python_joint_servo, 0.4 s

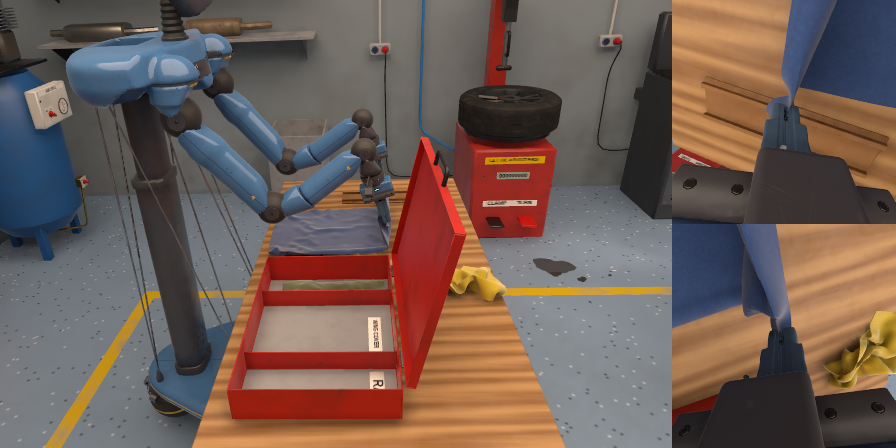R joints -5 32 95 -2 -110 -86, 643 -175 131, 29 0 -96, 96 0 29, 2. L joints -6 32 94 -2 -109 -84, 645 161 131, 29 0 -96, -96 0 -29, 2. Torso joints 659. Base. Camera 557 -1587 834, -4 89 -45, 100 3 -4
right.servo_j([-0.082, 0.557, 1.652, -0.028, -1.915, -1.506])
right.gripper.move(0.002)
left.servo_j([-0.110, 0.564, 1.637, -0.035, -1.908, -1.474])
left.gripper.move(0.002)
torso.move(0.659)
base.move(0.000, 0.000, 0.000)

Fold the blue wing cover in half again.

right.servo_j([-0.082, 0.562, 1.634, -0.028, -1.905, -1.507])
right.gripper.move(0.003)
left.servo_j([-0.109, 0.569, 1.620, -0.035, -1.899, -1.474])
left.gripper.move(0.004)
base.move(-0.075, -0.002, 0.002)
